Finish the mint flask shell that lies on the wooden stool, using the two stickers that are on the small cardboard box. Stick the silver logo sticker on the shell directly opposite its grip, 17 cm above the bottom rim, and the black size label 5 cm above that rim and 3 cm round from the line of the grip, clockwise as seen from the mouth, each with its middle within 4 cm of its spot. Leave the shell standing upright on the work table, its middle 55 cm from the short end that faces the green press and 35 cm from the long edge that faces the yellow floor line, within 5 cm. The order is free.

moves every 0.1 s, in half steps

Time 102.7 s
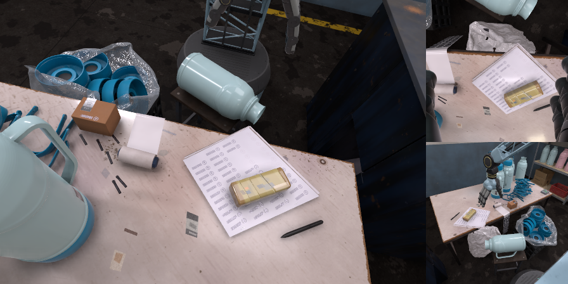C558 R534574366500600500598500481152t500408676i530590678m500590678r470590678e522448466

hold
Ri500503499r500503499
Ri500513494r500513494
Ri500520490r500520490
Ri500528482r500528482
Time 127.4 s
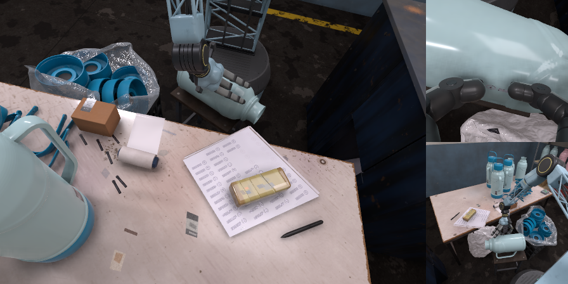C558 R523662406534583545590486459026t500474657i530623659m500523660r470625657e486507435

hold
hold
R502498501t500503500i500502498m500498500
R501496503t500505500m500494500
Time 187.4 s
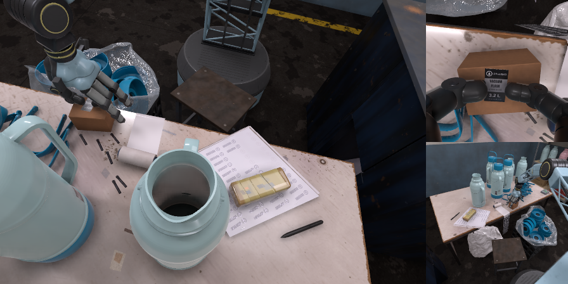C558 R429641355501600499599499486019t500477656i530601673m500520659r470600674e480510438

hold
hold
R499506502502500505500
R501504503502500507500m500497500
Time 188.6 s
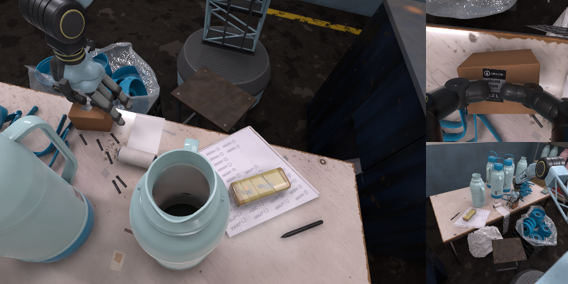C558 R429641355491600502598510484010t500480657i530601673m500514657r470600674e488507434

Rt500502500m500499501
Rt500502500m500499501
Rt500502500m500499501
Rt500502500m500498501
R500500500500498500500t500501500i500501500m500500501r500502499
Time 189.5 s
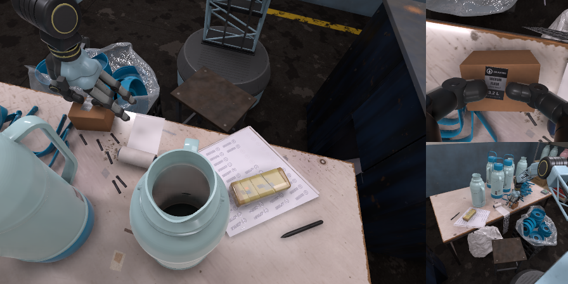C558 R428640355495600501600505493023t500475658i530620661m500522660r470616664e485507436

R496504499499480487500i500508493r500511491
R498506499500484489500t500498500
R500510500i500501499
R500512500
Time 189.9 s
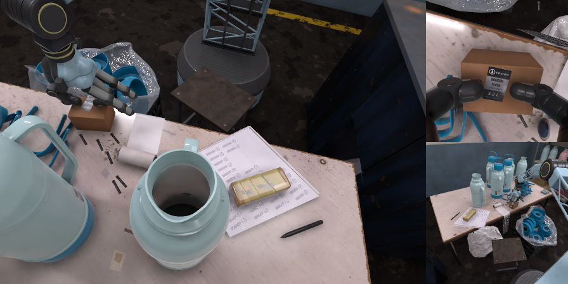C558 R428641355501600500600499502030t500472657i530625657m500525659r470624657e480511438

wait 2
Rt500502501m500500501
Rt500505501m500496501
R502508501
Rm500496501
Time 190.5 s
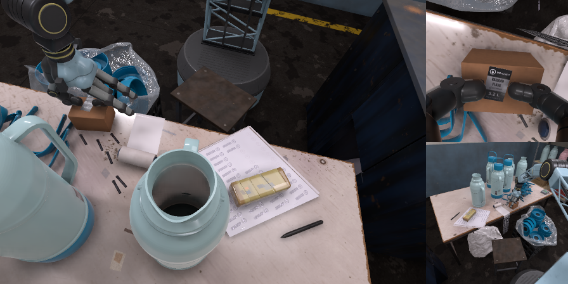C558 R428641355500600500600500502025t500475657i530625657m500523660r470624657e480511438

Rt500498500m500496500
Rm500499500
Rt500500499i500498502m500498499r500499501
Rt500503500i500493506m500497499r500493506
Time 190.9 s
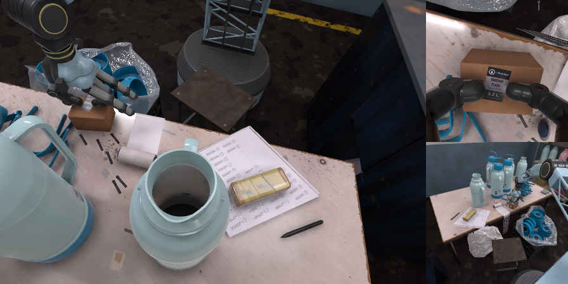C558 R428641355501600500600499502024t500474657i530624657m500521659r470624657e480511438

Rt500503500
Ri500493506r500492506
Ri500492506m500496499r500492506
Ri500492506r500492506
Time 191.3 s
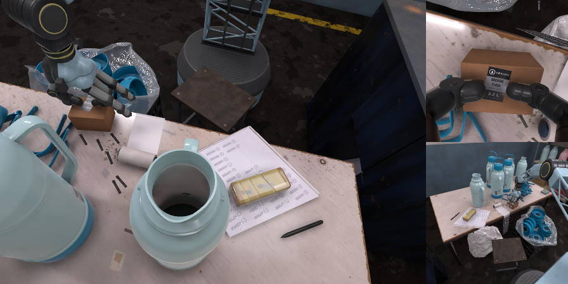C558 R428641355500600500600499502023t500475657i530617664m500521659r470615664e480511438

Ri500492506r500492505
Ri500493505r500492505
Rr500493504
R500508500500506500500i500498501r500492504
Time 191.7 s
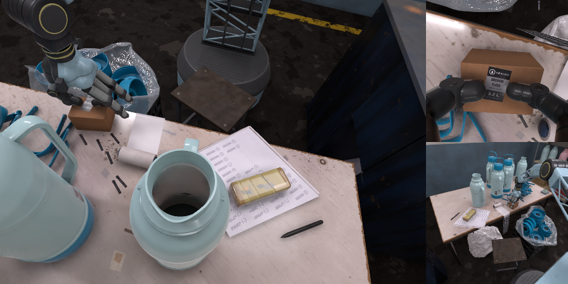C558 R428641355500600500600500502023t500475657i530607670m500521659r470605671e480511438

R500508500500512500500
R501508503500514500500i500499500
R501506503500516500500i500498501
R501506503501518498500i500497502
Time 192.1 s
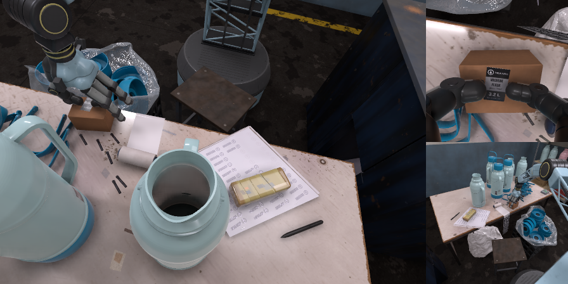C558 R428641355500600500600500493022t500475657i530606671m500520659r470600673e480510438

R500506500501518498500t500502500i500496502
hold
R501506503500504500500
Rt500502500i500498501m500496499
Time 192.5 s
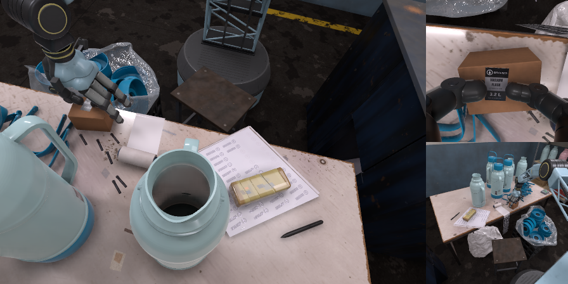C558 R428641355501600500599499485021t500476657i530602673m500520659r470600673e481511437

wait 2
R501504503
R499500502
R500498500
R500496500
R500494500
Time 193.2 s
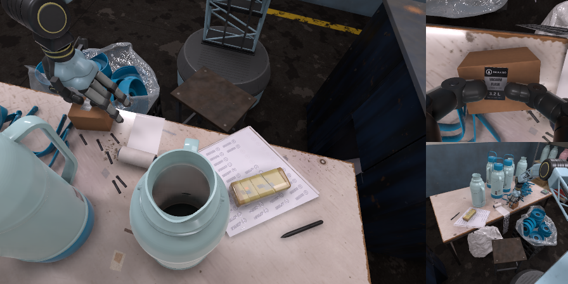C558 R428641355501600500599499485019t500476657i530601674m500519659r470600673e481510438

R500494500t500503499i500499500m500496499
R500496500
Rt500502501i500524483m500500502r500524484
Rt500504501m500498502
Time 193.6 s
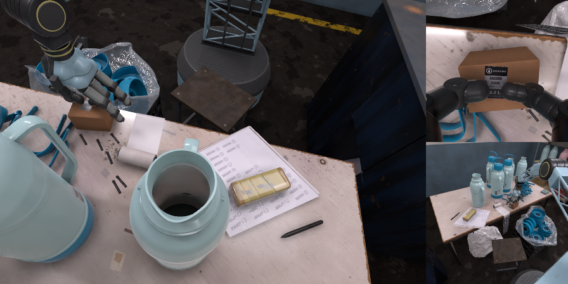C558 R428640355501600500599499485013t500479657i530611667m500516659r470611667e481510438

Rm500497502
Rt500505500m500496500
Rt500505500m500495500
Rm500495500r500501499
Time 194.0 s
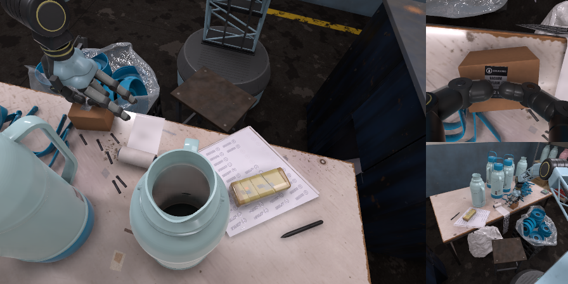C558 R428640355501600500599499485005t500483658i530624657m500512660r470624658e481510438

Rt500504500m500495500
R500500500500498500500t500497500m500505500
R499500502500488500500t500493500m500510500
R501500503500478500500t500489500m500514500
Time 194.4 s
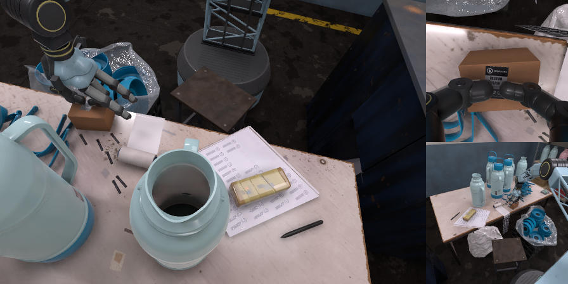C558 R428640355501600500599499488006t500483658i530624657m500513660r470624657e480510438

R501502503500476500500t500489501m500513500
R500506500500480500500
R500510500
R500512500500496500500t500498500
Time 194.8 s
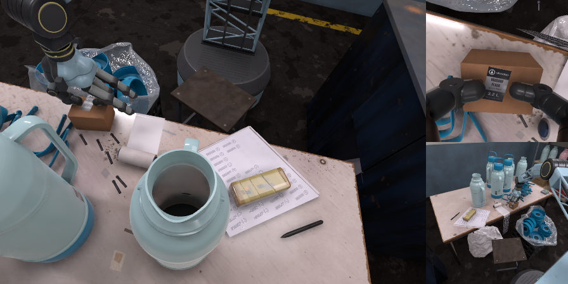C558 R428641356501600500600499502027t500474658i530624657m500525660r470624657e479510439

Rt500497500
Rt500497501
hold
Rm500501502
Rt500501501m500499501
Rt500504501m500496501
hold
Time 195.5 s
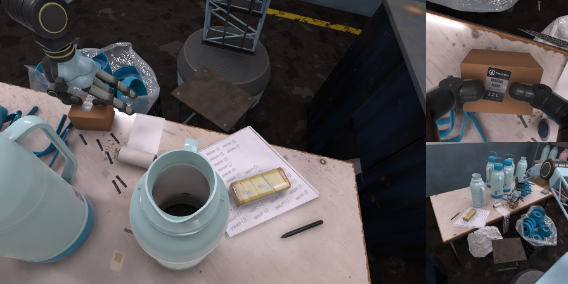C558 R428641356501600500600499503027t500474657i530624657m500524659r470624657e479510439

Rt500504501m500496501
Rt500498501m500496501
Rt500499500m500499500
Rt500501499i500496504m500496498r500495504
Rt500504499i500493506m500495498r500493506
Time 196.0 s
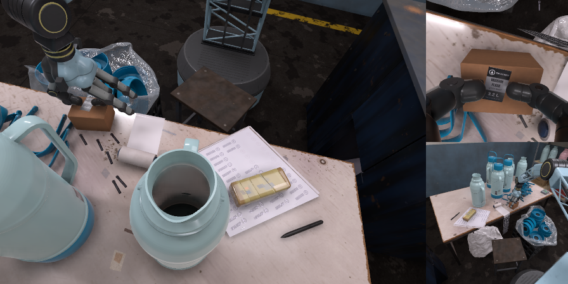C558 R428641356500600500600500503023t500474657i530624657m500521659r470624658e479510439

Rr500492506
Ri500492506r500492506
Rt500504499i500492506m500494498r500492506
Ri500492506r500492505
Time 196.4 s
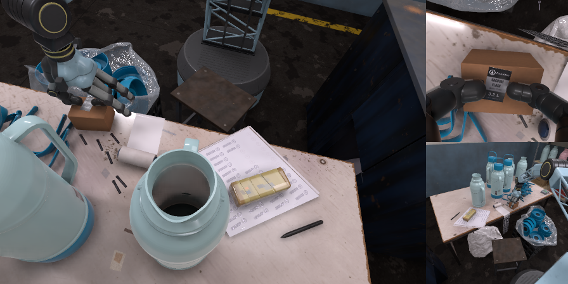C558 R428641356500600500600500502023t500475657i530616664m500521659r470615664e479510439

Ri500492505r500492505
Ri500492505r500492505
R502508501500502500500i500492505r500492505
R502508501500508500500i500492505r500492505
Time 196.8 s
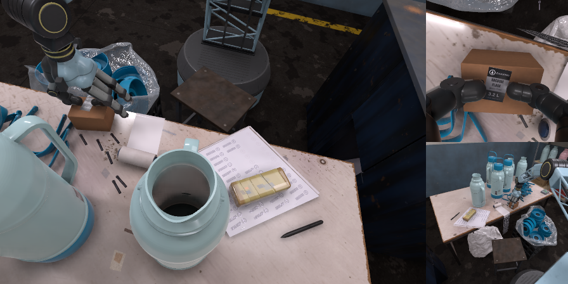C558 R428641356500600500600500502023t500475657i530605671m500521659r470605671e479510439

R502508501501514498500i500492504r500491504
R502508501501516498500
R501508503500518500500r500495502
R503508503500518500500i500496501
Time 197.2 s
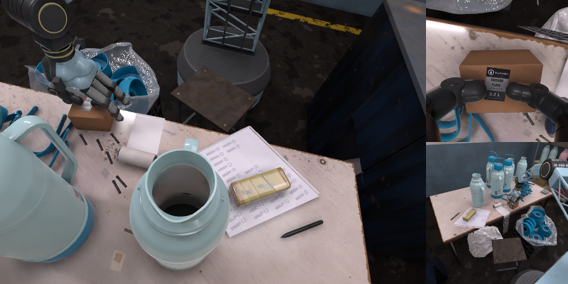C558 R428641355500600499600500491021t500476657i530597675m500521659r470596675e480510438

R501508503501514498500
Ri500498501m500495498
R499506502t500502500m500495499
hold
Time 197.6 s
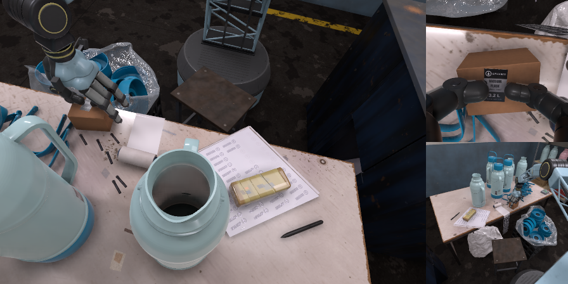C558 R428641355501600499599499485017t500478656i530595676m500519658r470595676e480510438

hold
Ri500501500r500501500
Rt500499501i500510495m500501500r500510495
Rt500496501i500520488m500505501r500520489
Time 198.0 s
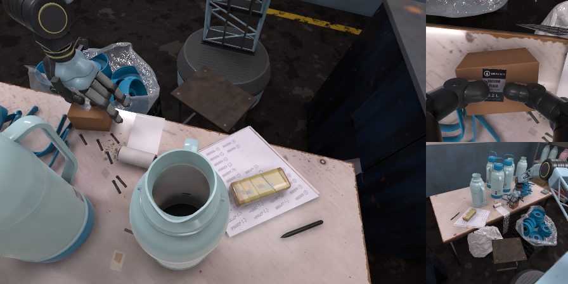C558 R428641355501600499599499485015t500479656i530600674m500518658r470600674e480510438

Rt500494502i500522486m500508502r500522486
Rt500493502i500519487m500508502r500519487
Rt500493503i500512491m500508503r500513490
Rt500494503i500508494m500507503
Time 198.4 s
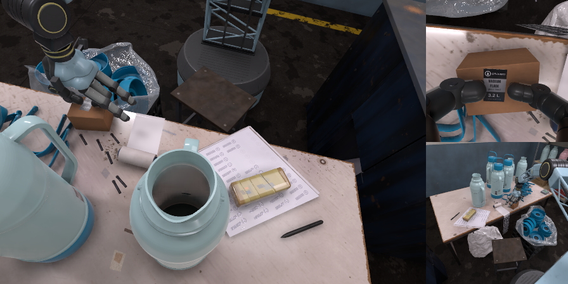C558 R428641356501600499599499485025t500475656i530621660m500523659r470622659e480510438

Rt500494503
R502506501m500506503
R502500501t500495503
R501496503
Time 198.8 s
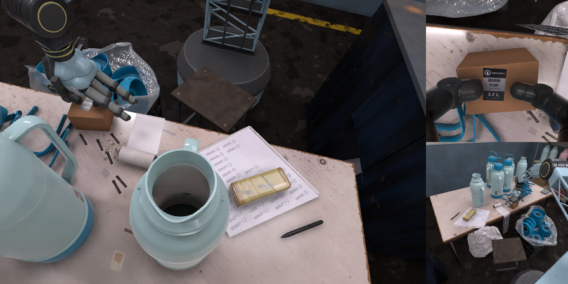C558 R428641355501600500599499485031t500472658i530625657m500526660r470624657e480510438

R499496502502502501500
R498500499
R499506497t500501499m500501500
R500510500t500502499m500499500
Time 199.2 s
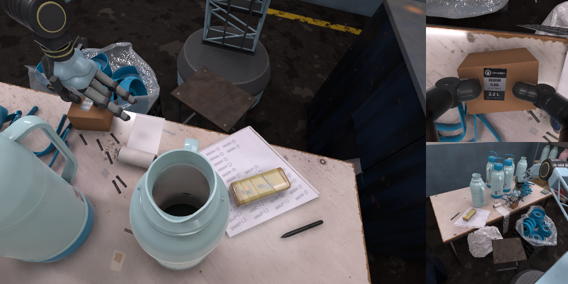C558 R428640355501600500599499485036t500470659i530625657m500529661r470624657e481510438

R500516500t500503499m500500499
R499518502t500504499i500499501m500496499r500499501
Rt500505498i500496503m500492497r500495504
R501516503500500500500t500508497i500493506m500488496r500493506
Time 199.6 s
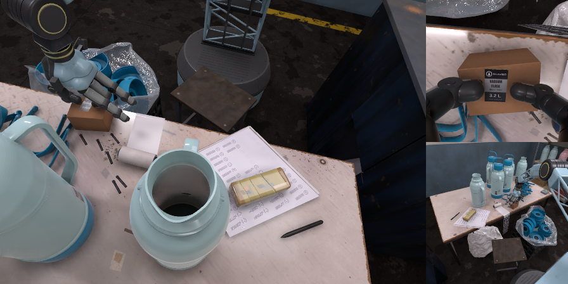C558 R427641355500600500599500485027t500473656i530622659m500524658r470622660e480511438

R504514501t500508498i500492506m500488496r500493506
Rt500506499i500492506m500493498r500492506
Rt500506500i500492506m500493498r500492506
R502510501t500508499i500492505m500491497r500492506
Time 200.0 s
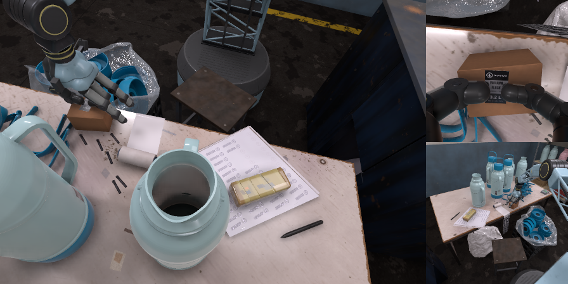C558 R427642355500600500599500485010t500481654i530613666m500514655r470613667e480511437

Rt500506500i500492505m500494499r500492505
Rt500496504i500499501m500507505r500498501
Rt500493506i500516488r500511491
Rt500491507m500511506r500514490
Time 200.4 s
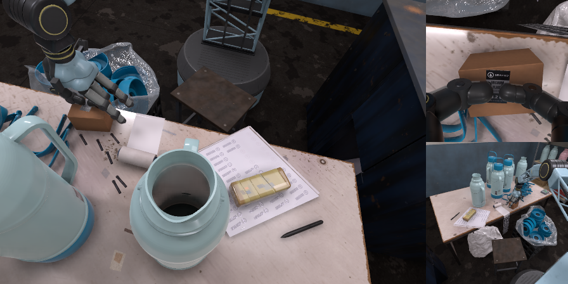C558 R427642355500600500599500485008t500483654i530616664m500514656r470613666e480511437

Rt500491507m500510506r500515489
Rt500491507m500509506
Rt500491506m500508505
Rt500491506m500508505r500502498
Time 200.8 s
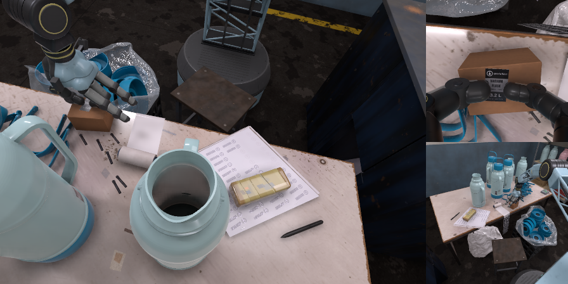C558 R428641355500600500599500485015t500480657i530624657m500518659r470623659e481511437

Rt500491506m500508505
Rt500491506
Rm500507505
Rm500507505
hold
hold
Rt500493505
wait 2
Rt500498502m500501502r500502498
Rt500501500m500498500
Rt500503498i500495504m500493497r500499501
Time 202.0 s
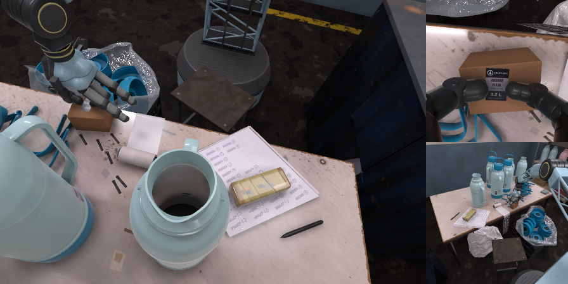C558 R427641355500600499599500485020t500477658i530625657m500520660r470622659e480511438

Rt500506497i500493506m500489495r500495504
Rt500507497i500493506m500488494r500492506
Ri500492506m500489496r500491507
Ri500492506r500492506
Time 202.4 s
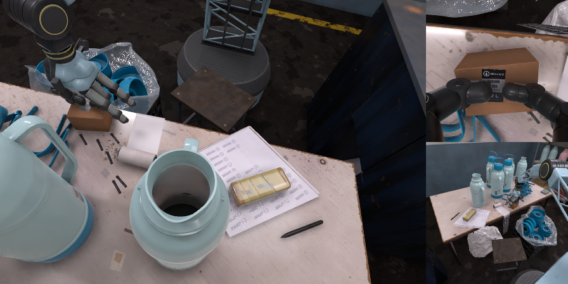C558 R428642355500600500599499485008t500483654i530617663m500515657r470615665e480511437

Rt500501501i500492506m500494499r500492505
Rt500500502i500492505m500496500r500493505
Rt500499503i500492505m500499501r500494504
Rt500498503i500492505m500501502r500495503
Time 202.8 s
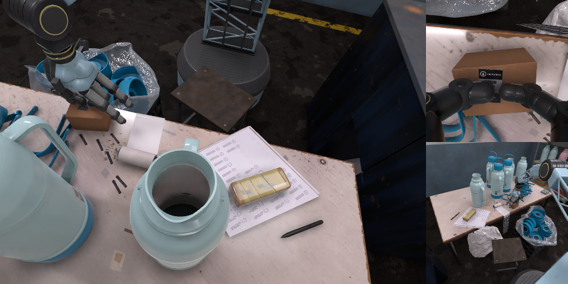C558 R428642355500600500599500485004t500485654i530607670m500512657r470607671e480511437

Rt500497503i500494503m500502502r500502498
R499506504t500496503i500501499m500503502r500506496
R499502504i500507496r500506496
R499500504t500496503i500511493m500504502r500506496
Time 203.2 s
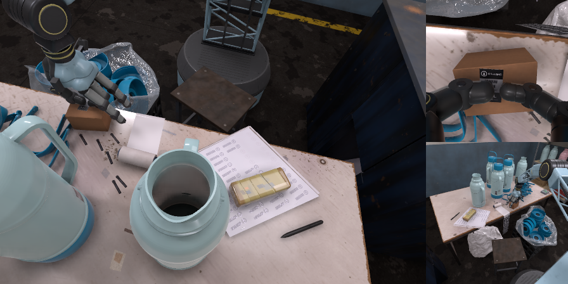C558 R427641355500600500599500485006t500484655i530605671m500513657r470609669e480511438

R499500502i500510493r500506495
R499498502i500508494m500503502r500507495
Ri500507495r500507495
R500498500t500498502i500506496r500506496
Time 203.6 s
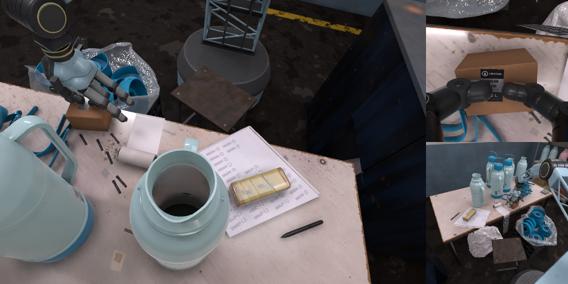C558 R427641356500600500599500485011t500482656i530616664m500516659r470617663e480510438

R500496500t500498502i500509493m500502501r500508493
R500494500t500497502m500502501
R500494500t500498501
R500494500t500499500r500504496
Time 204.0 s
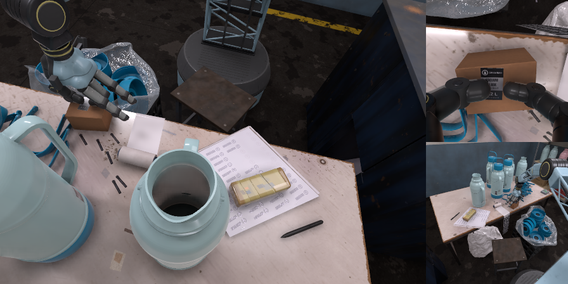C558 R427640356500600500599500485015t500480658i530624657m500518660r470622660e480510438

R500492500
hold
Rr500503497
hold
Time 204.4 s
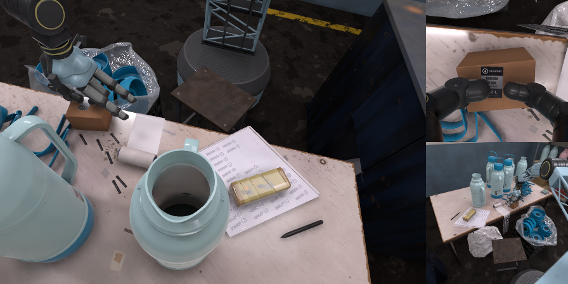C558 R427639356500600500599500485015t500480658i530625657m500518660r470621660e480509438

hold
R496502500500492500500t500498500m500502500
R491506501500484500500t500495500m500506500r500503497
R493508502500480500500t500493500m500507500
